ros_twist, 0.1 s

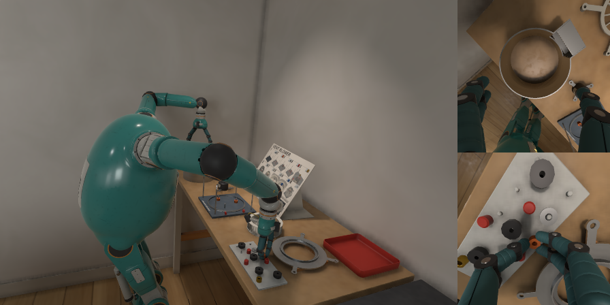R 373 -431 25, 1 1 -100, 74 67 2, 7, tips 0 -14 145, 12 11 146, -12 10 147. L 381 418 225, 0 0 -100, 76 -65 1, 126, tips 0 75 145, 12 -74 147, -12 -74 147. Base. Camera -115 -1180 615, 39 89 -25, 92 -38 8

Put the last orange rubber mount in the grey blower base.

right_twist: {linear: {x: 0.006, y: 0.024, z: 0.111}, angular: {x: 0.00, y: 0.00, z: 0.09}}
right_gripper: {position: 0.000}
right_thumb: {thumb_x: 0.000, thumb_y: 0.000, thumb_z: 0.000}
right_index: {index_x: 0.000, index_y: 0.000, index_z: 0.000}
right_middle: {middle_x: 0.000, middle_y: 0.000, middle_z: 0.000}
left_twist: {linear: {x: 0.000, y: 0.000, z: 0.000}, angular: {x: 0.00, y: 0.00, z: 0.00}}
left_gripper: {position: 0.126}
left_thumb: {thumb_x: 0.000, thumb_y: 0.000, thumb_z: 0.000}
left_index: {index_x: 0.000, index_y: 0.000, index_z: 0.000}
left_middle: {middle_x: 0.000, middle_y: 0.000, middle_z: 0.000}
cmd_vel: {linear: {x: 0.000, y: 0.000}, angular: {z: 0.00}}
